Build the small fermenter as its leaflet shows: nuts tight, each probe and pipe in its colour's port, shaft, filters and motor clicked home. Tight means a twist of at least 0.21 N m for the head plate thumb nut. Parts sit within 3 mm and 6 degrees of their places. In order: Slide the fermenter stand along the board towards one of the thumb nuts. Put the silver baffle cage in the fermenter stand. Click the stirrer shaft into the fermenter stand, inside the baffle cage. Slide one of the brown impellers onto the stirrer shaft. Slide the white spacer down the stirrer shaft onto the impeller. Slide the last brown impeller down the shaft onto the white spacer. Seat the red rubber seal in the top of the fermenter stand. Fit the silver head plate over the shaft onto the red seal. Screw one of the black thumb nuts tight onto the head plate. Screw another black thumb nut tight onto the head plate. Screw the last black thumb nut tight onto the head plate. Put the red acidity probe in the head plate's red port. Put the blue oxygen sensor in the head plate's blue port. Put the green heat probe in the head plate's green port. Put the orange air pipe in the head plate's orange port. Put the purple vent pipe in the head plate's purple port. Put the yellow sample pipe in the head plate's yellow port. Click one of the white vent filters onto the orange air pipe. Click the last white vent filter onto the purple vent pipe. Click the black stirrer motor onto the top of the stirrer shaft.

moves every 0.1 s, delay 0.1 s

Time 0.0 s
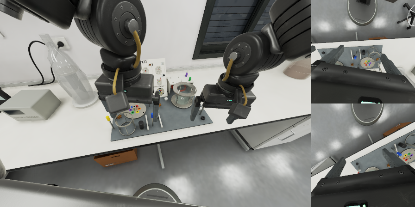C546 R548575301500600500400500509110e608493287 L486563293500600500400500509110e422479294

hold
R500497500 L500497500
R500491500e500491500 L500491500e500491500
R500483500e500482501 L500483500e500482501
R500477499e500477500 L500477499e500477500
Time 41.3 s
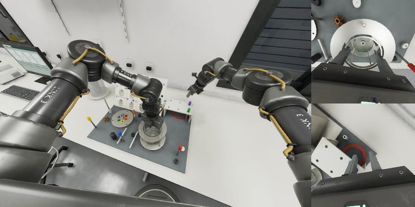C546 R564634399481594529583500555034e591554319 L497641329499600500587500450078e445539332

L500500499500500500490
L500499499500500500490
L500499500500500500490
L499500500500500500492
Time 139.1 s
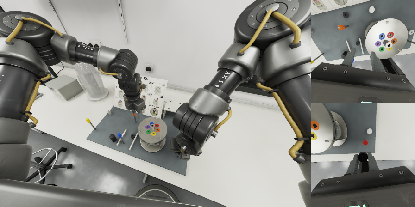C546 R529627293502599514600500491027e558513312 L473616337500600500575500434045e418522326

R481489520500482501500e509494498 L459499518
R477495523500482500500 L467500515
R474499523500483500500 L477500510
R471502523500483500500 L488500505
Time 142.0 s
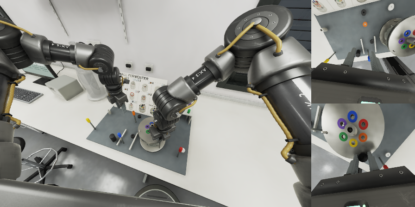C546 R507631312494599513590500544027e555520315 L453615345500600500575500434042e402522320

R499501499500500500511
hold
hold
hold
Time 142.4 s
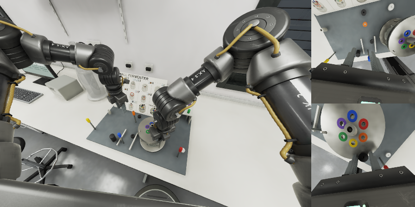C546 R507632312494599513590500544033e555521315 L453615345500600500575500434042e401522320

R501500500496500498500
R501500500493500497500
R501499500492500496500
R500499499492496496500
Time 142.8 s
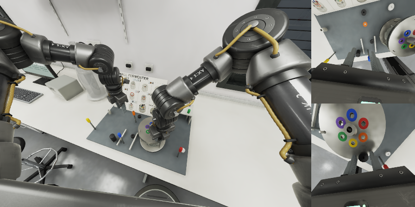C546 R507632312496600508590500544038e555521315 L453615345500600500575500434042e402522320

R499500499495478497500
R499500499498458499500
R500500500500448500500e494491496
R501500500500445500500
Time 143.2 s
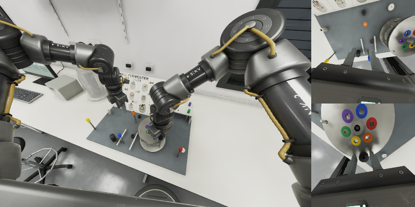C546 R507632311500600500571500570038e554521315 L453615345500600500575500434042e402522320

R501500500500445500500e500501500
R500500500500445500500
R500500500500446501500
R501500500500446500500e502501501
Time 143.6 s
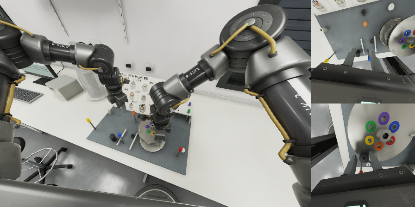C546 R507632312500600500498500600038e552520314 L453615345500600500575500434042e402522321

R501500499500445500500
R500500499500445500500
R500499500500446500500e500500500
R500500500500450500500e505505503
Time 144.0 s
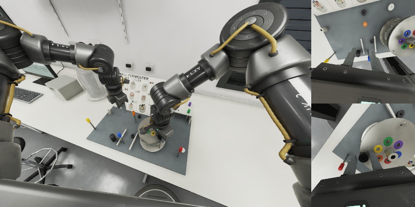C546 R507632311500600500433500575038e552519314 L453615345500600500575500434042e402522320

R500500500500468500500
R501500501500488500500
hold
R500500500500500500462
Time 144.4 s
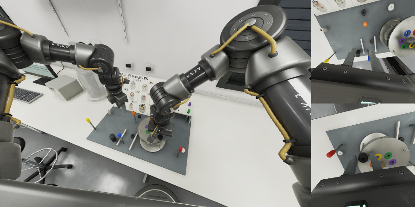C546 R507632311500600500403500525038e553520314 L453615345500600500575500434042e401522320

hold
hold
hold
hold
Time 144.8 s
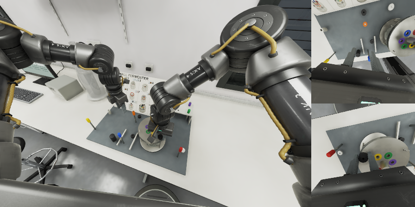C546 R507632312500600500403500525027e553520315 L453615345500600500575500434042e402522321

hold
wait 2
R500500500500523500500
R500500500500546500500
R500500500500555500500
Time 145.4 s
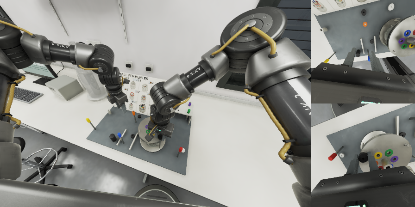C546 R507632312500600500411500546027e553521315 L453615345500600500575500434042e402522321

R500500500500555500500
R500500500500555500500e504507503
R500500500500555500500
R500500499500555500500
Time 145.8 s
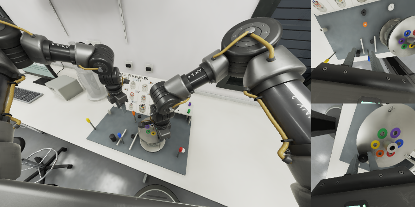C546 R507632312500600500473500596027e556525317 L453615345500600500575500434042e402522320

R500500499500555500500
R500500499500555500500e503507502
R500500499500554500500
R500500499500555500500
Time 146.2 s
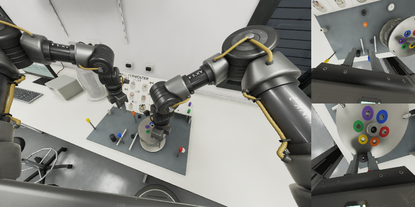C546 R507632312500600500542500591027e558528318 L453615345500600500575500434042e401522320

R500500499500555500500
R500500498500556500500e504508503
R500500498500555500500
R499500498500554500500
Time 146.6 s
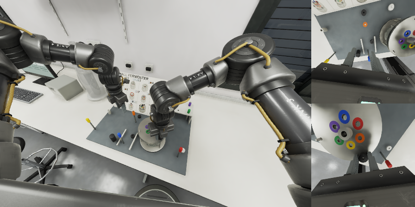C546 R507632312500600500598500521027e560532319 L453615345500600500575500434042e401522320

R499500498500555500500e502508502
R499500498500555500500
R499500498500555500500
R499500498500556500500
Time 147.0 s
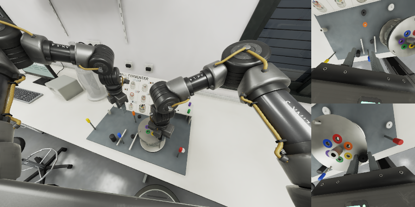C546 R507632312500600500583500444027e561536320 L452615345500600500575500434042e401522320

R499500499500556500500e501506501
R499500499500555500500e498495499
R499500499500554500500e498494499
R499500499500555500500
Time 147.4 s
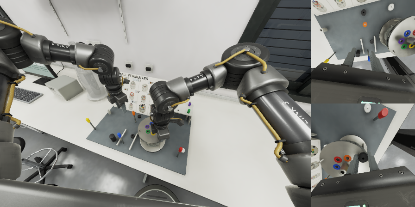C546 R507632312500600500515500401027e561537321 L452615345500600500575500434042e401522320

R498500499500555500500
R498500499500555500500e499500500
R498500500500551501515e497493498
R498500500500532500509
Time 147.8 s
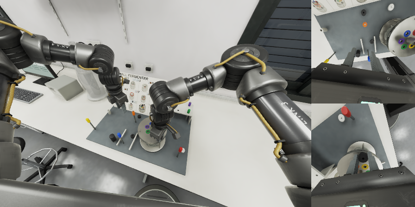C546 R507632311501600500447500415027e561538320 L452615345500600500575500434042e401522320

R499500500500512500500
hold
R501500500500496500500
R501500500500477500500
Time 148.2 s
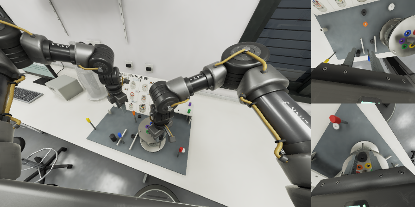C546 R507632312500600500425500434036e562537320 L453615345500600500575500434042e402522320

R501500500500457500500
R500500500500447500500e498490498 L500500500
R500500500500446500500
R500499500500445500500 L500500500
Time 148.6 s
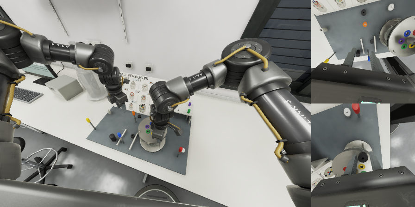C546 R507632312500600500478500402036e560535320 L453615345500600500575500434042e402522321

R500500499500445500500e496490498
R500500499500445500500
R500500499500445500500
R500500500500445500500e497491497
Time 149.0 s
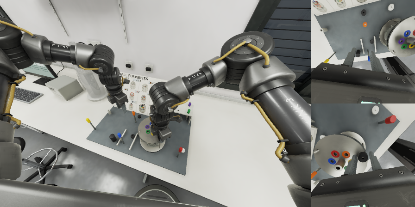C546 R507632312501600500547500412036e558531319 L453615345500600500575500434042e402522321

R500499500500445500500
R500499500500446500500
R500500500500445500500e496491497
R500500500500444500500
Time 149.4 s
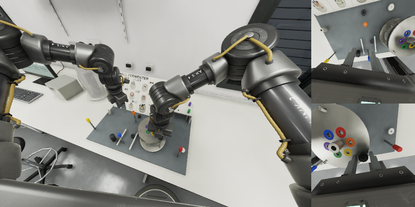C546 R507632312500600500596500473036e557527318 L453615345500600500575500434042e402522320

R500499500500445500500
R500500500500446500500e496490497
R500500500500445500500
R500500500500445500500
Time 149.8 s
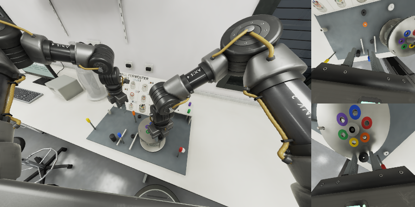C546 R507632312500600500585500552036e555524316 L453615345500600500575500434042e402522321

R500499500499446500500e495491496
R500499500499445500500
R500500500500445500500e500497499
R501500500500445500500
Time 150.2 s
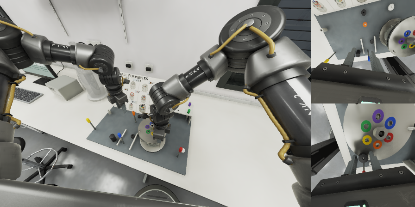C546 R507632312500600500511500599036e552520315 L453615345500600500575500434042e402522321

R501500500500445500500
R501500500500445500500e499498499
R500500499500445500500e505505503
R500500499500445500500
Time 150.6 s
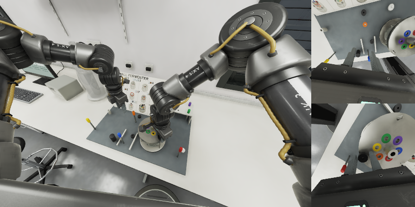C546 R507632312500600500436500576036e552519314 L453615345500600500575500434042e402522321

R500500500500444500500
R501500500500445500500
R500500500499449500500
R500500500500468500500
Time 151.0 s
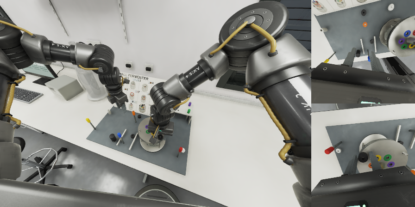C546 R507632312500600500400500505036e552519314 L453615345500600500575500434042e402522320

R500500500500489500500
hold
R500500500500500500464
hold
hold
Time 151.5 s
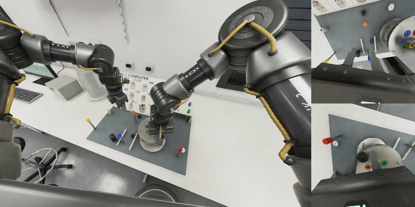C546 R507632312500600500401500486036e551518313 L453615345500600500575500434042e402522320

hold
hold
hold
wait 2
R500499499500523500500e501500500
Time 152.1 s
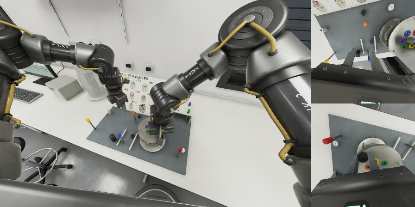C546 R507632312500600500401500486027e551518313 L453615345500600500575500434042e402522320

R499500500500545500500
R499499499500554500500
R500499499500555500500
R500499499500556500500
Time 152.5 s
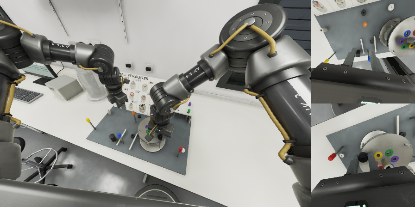C546 R507632312500600500412500547027e552520314 L453615345500600500575500434042e401522320

R500499499500554500500e505506503
R499499500500555500500
R499499500500555500500
R499499500500555500500
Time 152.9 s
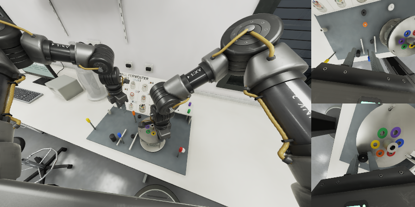C546 R507632312500600500474500597027e555523316 L453615345500600500575500434042e402522320

R499499500500554500500e505507503
R499499499500555500500
R499499499500555500500
R499499499500556500500
